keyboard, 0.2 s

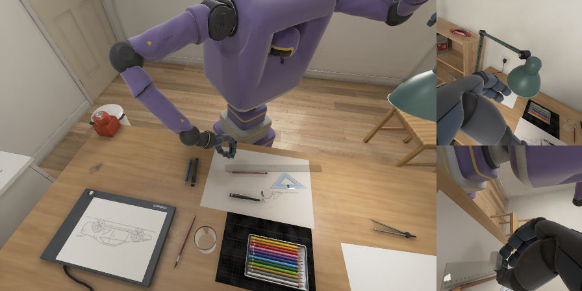R 41 643 461, 50 81 -30, 65 -12 75, 11, tips 15 25 105, 26 52 106, 7 52 106. L 490 182 571, -74 61 -30, -49 -17 85, 83, tips 17 11 104, 26 -92 107, 7 -92 107. Camera 737, -1 79 61, 100 1 0

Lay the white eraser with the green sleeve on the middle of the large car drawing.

R> d23 s19 e11 x11 thumb 2 0 0
